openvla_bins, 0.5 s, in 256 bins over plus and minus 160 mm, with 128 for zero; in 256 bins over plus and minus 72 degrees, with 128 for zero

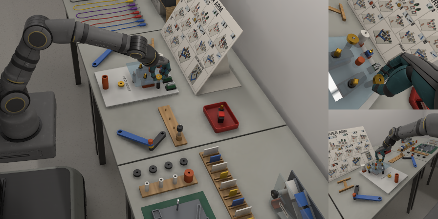R -18 -123 1636, -4 71 71, 80 -40 44, 18, tips 12 20 104, 17 51 106, 4 50 105. Camera 1134, 4 -71 -71

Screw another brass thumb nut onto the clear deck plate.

128 129 128 127 161 161 12 128 128 128 128 128 128 128 128 128
